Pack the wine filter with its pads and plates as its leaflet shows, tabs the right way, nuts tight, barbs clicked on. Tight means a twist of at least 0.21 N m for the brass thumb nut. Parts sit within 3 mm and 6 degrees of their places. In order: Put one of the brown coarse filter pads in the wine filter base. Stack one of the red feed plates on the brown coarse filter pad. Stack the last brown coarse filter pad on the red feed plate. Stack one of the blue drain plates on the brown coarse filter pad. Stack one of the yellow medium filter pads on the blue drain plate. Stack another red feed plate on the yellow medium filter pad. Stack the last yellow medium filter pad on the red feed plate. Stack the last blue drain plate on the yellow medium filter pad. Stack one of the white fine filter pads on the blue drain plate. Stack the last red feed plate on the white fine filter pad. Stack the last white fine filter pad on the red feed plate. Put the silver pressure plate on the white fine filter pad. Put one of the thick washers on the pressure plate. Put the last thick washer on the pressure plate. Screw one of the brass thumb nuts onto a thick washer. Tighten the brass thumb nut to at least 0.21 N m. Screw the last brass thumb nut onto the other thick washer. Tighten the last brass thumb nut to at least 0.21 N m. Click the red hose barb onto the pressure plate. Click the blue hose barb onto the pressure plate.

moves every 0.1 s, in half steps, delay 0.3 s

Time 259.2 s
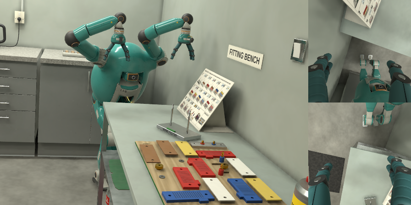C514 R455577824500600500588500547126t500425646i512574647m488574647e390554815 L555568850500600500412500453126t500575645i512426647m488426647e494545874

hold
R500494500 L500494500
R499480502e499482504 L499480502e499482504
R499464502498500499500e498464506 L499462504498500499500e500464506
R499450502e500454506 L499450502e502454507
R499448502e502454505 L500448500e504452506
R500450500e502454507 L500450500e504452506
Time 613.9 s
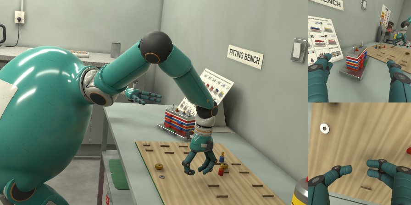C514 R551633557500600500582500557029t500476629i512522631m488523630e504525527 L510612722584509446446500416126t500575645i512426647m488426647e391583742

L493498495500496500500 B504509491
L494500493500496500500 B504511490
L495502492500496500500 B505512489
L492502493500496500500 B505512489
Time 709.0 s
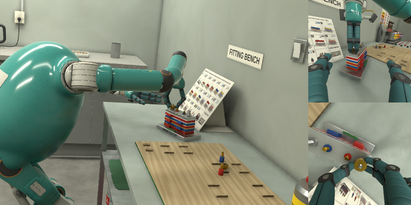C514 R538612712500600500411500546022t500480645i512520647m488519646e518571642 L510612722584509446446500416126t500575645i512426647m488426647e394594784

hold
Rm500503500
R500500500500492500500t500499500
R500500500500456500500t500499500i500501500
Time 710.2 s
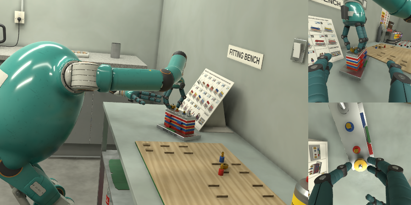C514 R538612712500600500408500460035t500473645i512526647m488526646e517570642 L510612722584509446446500416126t500575645i512426647m488426647e394595784

R500500500500478500500
R500500500
Rt500504500i500495500m500496500
Rm500495500
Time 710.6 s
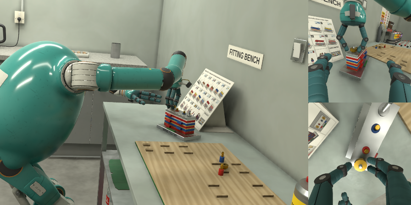C514 R537612713500600501453501412035t500473645i512526647m488526646e518569642 L510612722584509446446500416126t500575645i512426647m488426647e394594784

Rt500504500i500495500
Rt500504500i500495500m500495500
Rt500504500m500496500
Rt500501500i500498499m500499500
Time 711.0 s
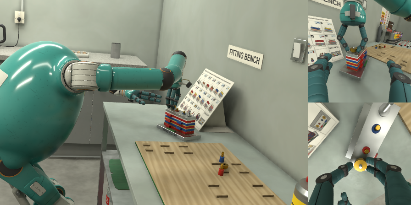C514 R538612712500600500453500412028t500476645i512522647m488522646e518569642 L510612722584509446446500416126t500575645i512426647m488426647e394594784

Rt500504499i500496498m500497499
Rt500507497i500493497m500494498
R500500500500506500500t500508497i500492498
R500500500500542500500t500509497i500491498m500493498
R500500500500582500500
R502500501500602500500
R502500501500606500500e499500497
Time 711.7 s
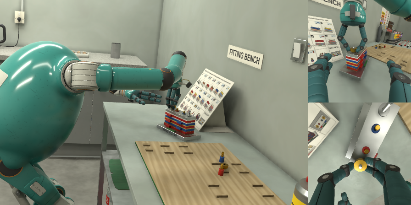C514 R538612712500600500451500413022t500480645i512520646m488519646e518569642 L510612722584509446446500416126t500575645i512426647m488426647e394594784

R501500498500606500500
R499500497502606501500
R499500497502606501500
R499500497500598500500
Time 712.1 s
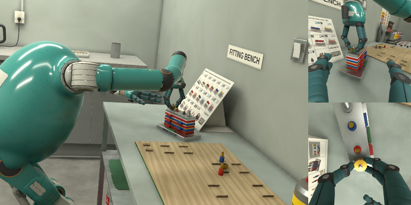C514 R538612712500600500407500463021t500480645i512519647m488518646e517570642 L510612722584509446446500416126t500575645i512426647m488426647e394594784

R500500500499562502500
R500500500
R500500500500504500500
hold
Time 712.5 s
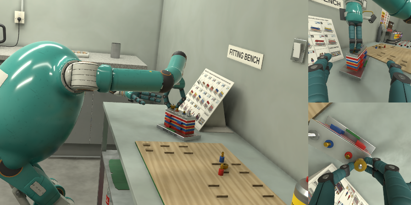C514 R538612712501600501407500538021t500480645i512519647m488518646e518571641 L510612722584509446446500416126t500575645i512426647m488426647e394594784

hold
Rt500506498i500495498m500495498
Rt500502499i500498499m500498499
Rt500499500i500501500m500501500
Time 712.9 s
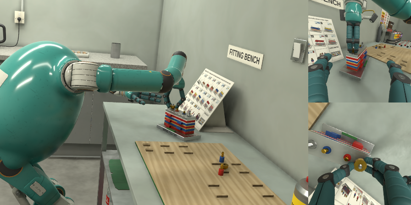C514 R538612712500600501412500547022t500480645i512519647m488518646e518571642 L510612722584509446446500416126t500575645i512426647m488426647e394594784

Rt500498500i500502500m500502500
Rt500497500i500503500m500503500
Rt500496500i500504500m500504500
Rt500496500i500505500m500505500
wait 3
R500500500500492500500
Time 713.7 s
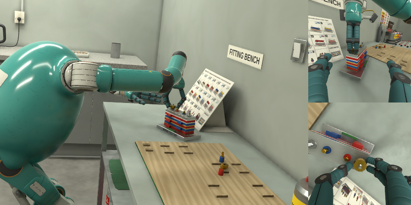C514 R538612712500600501412500547033t500474645i512524647m488524646e518571642 L510612722584509446446500416126t500575645i512426647m488426647e394594784

R500500500500456500500
R500500500500418500500
R500500500500398500500e501488498
R499500502500394500500
R500500500501394498500
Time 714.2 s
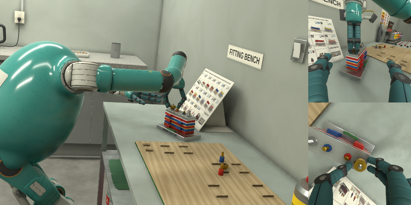C514 R538612712500600501406500535035t500474645i512526647m488525646e518571642 L510612722584509446446500416126t500575645i512426647m488426647e394594784

R500502500500394500500
R500500500500396500500
R499500502500402500500
R499500502501438498500
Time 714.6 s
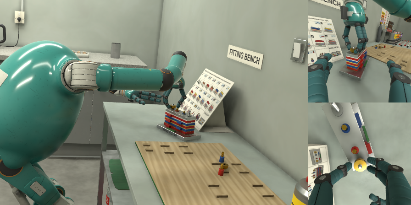C514 R538612712500600501408500460035t500474645i512526647m488525646e518570641 L510612722584509446446500416126t500575645i512426647m488426647e394594784

R499500502501478498500
R500500500500496500500
Rt500503500i500495500m500496500
Rt500504500
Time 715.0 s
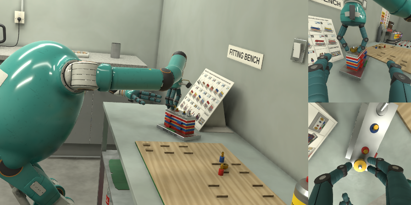C514 R538612712500600501451500413035t500474645i512526647m488525646e518569642 L510612722584509446446500416126t500575645i512426647m488426647e394594784

Ri500495500m500496500
Rt500504500i500495500m500496500
Rt500504500i500496500m500496500
Rt500501500i500499499m500499500
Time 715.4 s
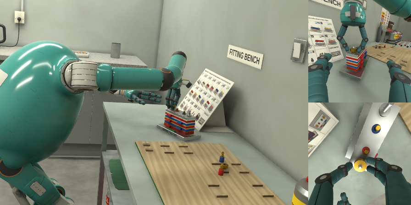C514 R538612712500600500453500412030t500476645i512523647m488523646e518569642 L510612722584509446446500416126t500575645i512426647m488426647e394594784

Rt500502500i500497499m500499500
Rt500504498i500495498m500497499
R500500500500508500500
R500500500500544500500t500505499i500494499m500496499
R500500500500582500500t500505499e501498498
R500500500500600500500m500496499
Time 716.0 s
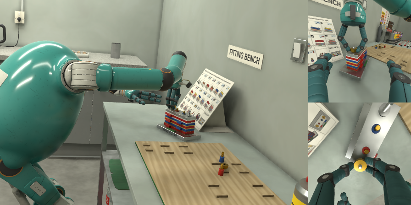C514 R538612712500600501453500412023t500479645i512520647m488520646e518569642 L510612722584509446446500416126t500575645i512426647m488426647e394594784

R501498498500604500500
R501500498500606500500t500505498
R501500498500606500500
R501498498499606502500
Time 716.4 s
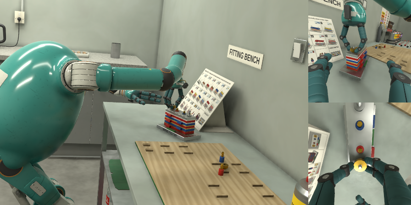C514 R538612712500600501416500446022t500480645i512518647m488519646e518569641 L510612722584509446446500416126t500575645i512426647m488426647e394594784

R498500499499600502500t500504499i500496499m500497499e501500498
R498500499500562500500t500501500i500499500m500499500
R500498500500522500500t500499500i500501500m500501500
R500500500500504500500t500498500i500503500m500502500
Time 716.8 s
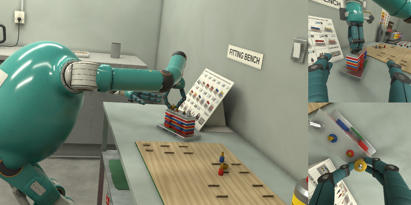C514 R538612712500600500402500521022t500480645i512518647m488519646e517571642 L510612722584509446446500416126t500575645i512426647m488426647e394594784

Rt500497500i500504500m500503500
Rt500496500i500505500m500505500
Rt500496500i500505500
Rm500503500
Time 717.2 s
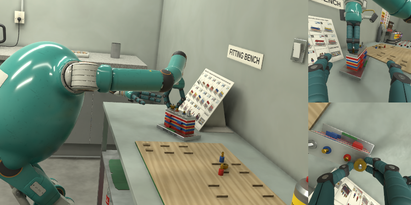C514 R538612712500600500412500547025t500478645i512520647m488520646e518570642 L510612722584509446446500416126t500575645i512426647m488426647e394595784

hold
Rm500501500
R500500500500492500500
R500500500500456500500
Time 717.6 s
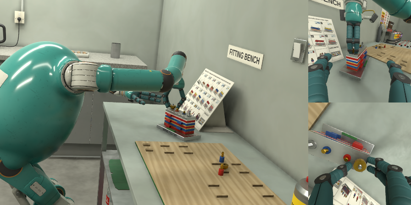C514 R538612712500600500412500547034t500473645i512525647m488525647e518571642 L510612722584509446446500416126t500575645i512426647m488426647e394595784

R502498501500418500500
R501498503500400500500
R499500502500396500500
R499500502500394500500
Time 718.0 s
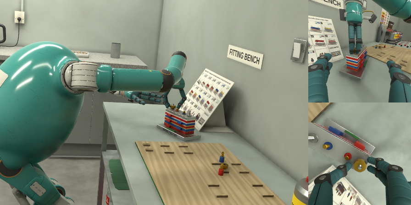C514 R538612712500600500404500526035t500473645i512526647m488526647e518571641 L510612722584509446446500416126t500575645i512426647m488426647e394595784

R499500502501394498500
R499502502501394498500
R500502500500402500500e501490498
R500500500500438500500
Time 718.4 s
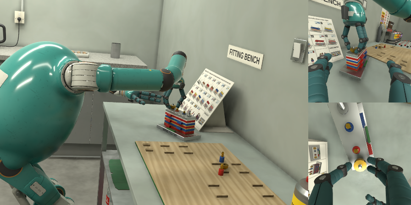C514 R538612712500600500413500451035t500473645i512526647m488526647e518570642 L510612722584509446446500416126t500575645i512426647m488426647e394595784

R500498500500476500500
hold
Rt500504500i500495499m500496500
Ri500494499m500495500
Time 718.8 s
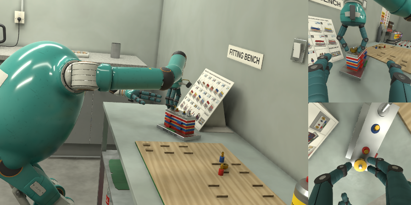C514 R538612712500600500453501412035t500473645i512526647m488526647e518568641 L510612722584509446446500416126t500575645i512426647m488426647e394594784

Rt500504500i500494500m500495500
Rt500504500i500495500m500495500
Rt500504500m500496500
Rt500501500i500499500m500499500
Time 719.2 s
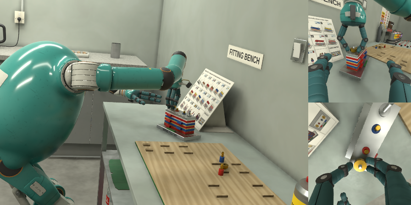C514 R538613712500600500453500412028t500477645i512522646m488522647e518568641 L510612722584509446446500416126t500575645i512426647m488426647e394594784

Rt500503499i500497499m500497499
Rt500504498i500496498
R500500500500508500500t500506498i500494498m500495498
R500500500500544500500
R502500501500582500500
R503500499500602500500
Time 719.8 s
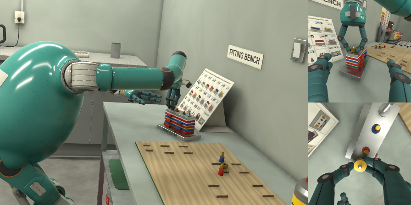C514 R538613712500600500453500412022t500479645i512519646m488519646e518568641 L510612722584509446446500416126t500575645i512426647m488426647e394594784

R501500498500606500500
R501500498500606500500m500495499
R501500498500606500500e501502498
R501500498500606500500
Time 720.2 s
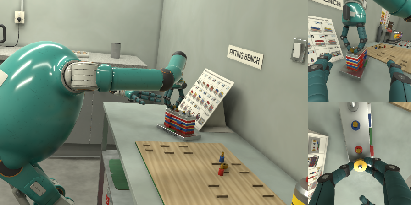C514 R538613712500600500416500446022t500480645i512519646m488519646e518569642 L510612722584509446446500416126t500575645i512426647m488426647e394594784

R501500498500598500500t500504499i500496499m500496499
R501500498500562500500t500501500i500499500m500499500
R501500498500524500500t500499500i500501500m500501500
Rt500498500i500502500m500502500
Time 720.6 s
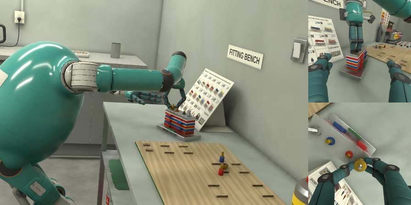C514 R538613712500600500405500530022t500480645i512519646m488519646e518571642 L510612722584509446446500416126t500575645i512426647m488426647e394595784

Rt500496500i500503500m500503500
Rt500495500i500504500m500504500
Rt500497500
Ri500503500m500503500
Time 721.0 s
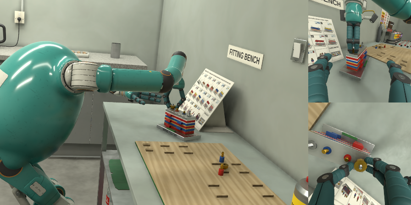C514 R538613712500600500412500548025t500478645i512520647m488521647e518571641 L510612722584509446446500416126t500575645i512426647m488426647e394594784

R499500502500492500500t500499500i500502500
R499500502500456500500
R499500502500416500500i500501500
R501500503500398500500
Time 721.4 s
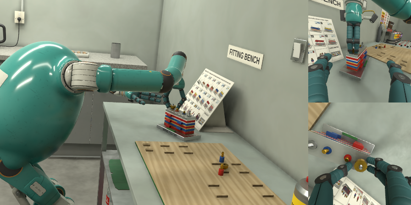C514 R538613712500600500412500547033t500474645i512524647m488525647e518571641 L510612722584509446446500416126t500575645i512426647m488426647e394594784

R502500501500394500500e501488498
R500500500500396500500
R500500500500396500500
R499500502500394500500
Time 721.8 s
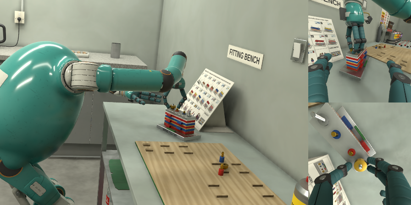C514 R538613712500600500400500498035t500474645i512525647m488525647e518571642 L510612722584509446446500416126t500575645i512426647m488426647e394595784

R499500502501402498500
R497500501501438498500
R498500499500476500500
hold
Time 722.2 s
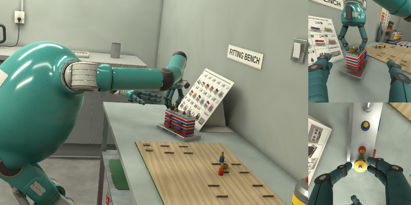C514 R538613712500600500438500422035t500474645i512525647m488525647e518569642 L510612722584509446446500416126t500575645i512426647m488426647e394594784

Rt500504500i500496500m500495500
Ri500495500m500494500
Rt500504500i500495500m500494500
Rt500504500i500495500m500495500
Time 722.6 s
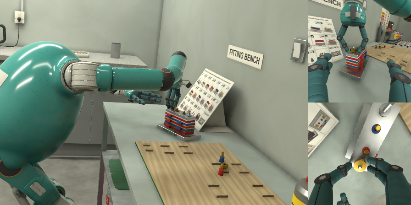C514 R538613712500600500453500411034t500474645i512525647m488525647e518569641 L510612722584509446446500416126t500575645i512426647m488426647e394594784

Rt500504500i500496500
Rt500502499i500498499m500497499
Rt500504498i500497498m500495498
hold
R502500501500508500500t500506499i500496499m500495498
R502500501500544500500t500505499
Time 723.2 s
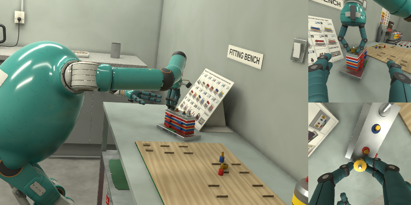C514 R537613712500600500453500412023t500479645i512519647m488519647e518569641 L510612722584509446446500416126t500575645i512426647m488426647e394594784

R502500501500582500500
R501500498500602500500m500494498e501498498
R501500498500606500500
R501500498500606500500t500505498i500495499
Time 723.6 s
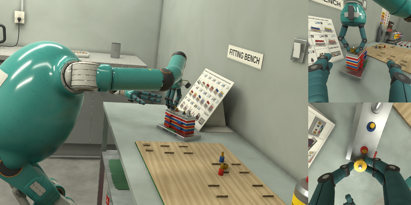C514 R538613712500600500435500424022t500480645i512519646m488519647e518569642 L510612722584509446446500416126t500575645i512426647m488426647e394594784

R501500498500606500500
R501500498500606500500
R501500498500598500500i500496499
R501500498500562500500
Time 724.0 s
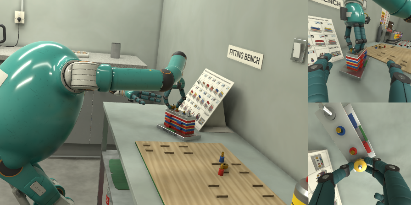C514 R538613712500600500400500492022t500480645i512519646m488519646e518570641 L510612722584509446446500416126t500575645i512426647m488426647e394594784

R500500500500524500500
hold
hold
Rt500504499i500497499m500495499
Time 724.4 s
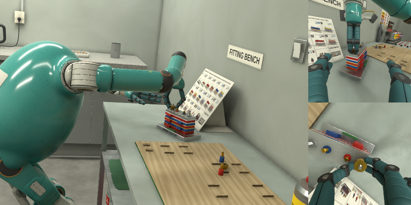C514 R538613712500600500412500547022t500480645i512519646m488519646e517571642 L510612722584509446446500416126t500575645i512426647m488426647e394594784

Rt500501500i500499500m500498500
Rt500499500i500501500m500501500
Rt500498500i500502500m500502500
Rt500497500i500503500m500503500
Rt500496500i500504500m500504500
Rt500497500
Rt500498500i500504500m500504500
hold
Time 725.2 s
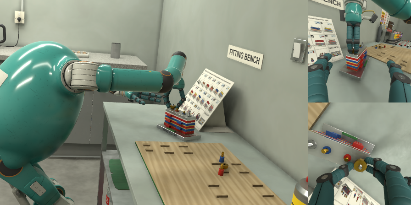C514 R538613712500600500412500547027t500477645i512521647m488521647e517571642 L510612722584509446446500416126t500575645i512426647m488426647e394594784

Rt500499500
R500500500500492500500
R500498500500456500500
R499498502500418500500
R501498503500400500500e501486498
R499498502500396500500
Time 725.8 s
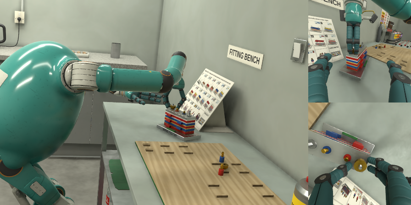C514 R538613712500600500411500545035t500474645i512526647m488526647e517572642 L510612722584509446446500416126t500575645i512426647m488426647e394594784

R500498500500394500500
R500500500500394500500
R500500500500394500500
R500500500500402500500
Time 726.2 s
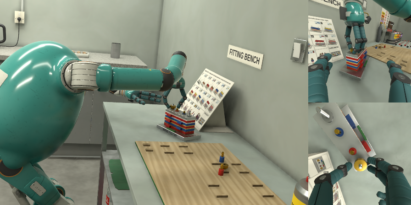C514 R538612712500600500402500479035t500474645i512526647m488526647e518569642 L510612722584509446446500416126t500575645i512426647m488426647e394594784

R500500500500438500500
hold
hold
R500500500500500500500t500503501i500496500m500495500
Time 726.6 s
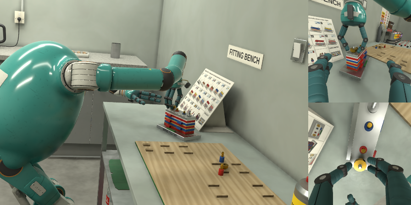C514 R538612712500600500444500417035t500474645i512526647m488526647e518569642 L510612722584509446446500416126t500575645i512426647m488426647e394594784

Rt500504501i500495500m500494500
Rt500505500i500495500m500494500
Rt500506500i500495500m500495500
Rt500503499i500498499m500498499
